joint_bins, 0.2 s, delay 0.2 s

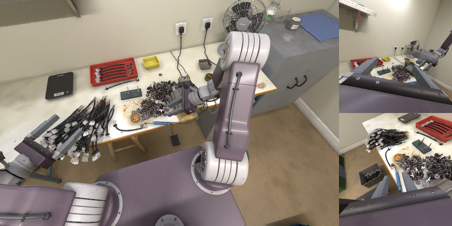R joints 25 42 124 72 49 19, 403 -139 916, 24 68 -69, 94 -33 0, 42. L joints 68 42 130 68 89 6, 355 270 1070, 72 -70 -7, -70 -72 -3, 110. Torso joints 675. Camera 7 -19 1571, 50 -15 -86, -29 -96 0

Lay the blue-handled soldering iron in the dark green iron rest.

113 153 119 160 124 105 98 128 128 128 128 128 128 255 128
